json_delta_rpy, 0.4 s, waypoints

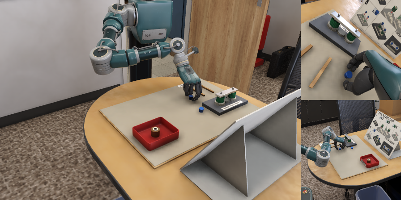R 506 52 26, 0 0 -100, 96 27 0, 32, tips 15 23 124, 24 71 125, 7 70 125, -10 40 66, -22 39 59. Base. Camera 1387 -448 566, -82 29 -49, 32 95 1

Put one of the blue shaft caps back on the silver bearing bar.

{"arm": {"position": {"x": 0.8, "y": -0.7, "z": 2.0}, "rotation": {"roll": 0.1, "pitch": 0.0, "yaw": 0.0}, "grip": 0.24, "thumb": {"thumb_x": 0.0, "thumb_y": 4.0, "thumb_z": 0.0}, "index": {"index_x": 0.0, "index_y": -5.0, "index_z": 0.0}, "middle": {"middle_x": 0.0, "middle_y": -4.0, "middle_z": 0.0}, "ring": {"ring_x": 0.0, "ring_y": -0.2, "ring_z": -0.4}, "little": {"little_x": 0.2, "little_y": -0.4, "little_z": 0.1}}, "base": {"forward": 0.0, "left": -0.1, "turn_left": 0.0}}
